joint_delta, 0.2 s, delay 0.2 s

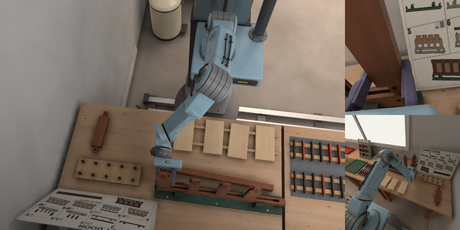R joints 0 61 -29 107 135 100 -3, 708 -167 153, 100 2 1, 2 -100 -1, 45. Torso joints 592. Base. Camera 940 -58 1287, -40 -8 -91, -14 99 -2

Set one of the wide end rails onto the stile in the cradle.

R501508501497500508493491 B500500500
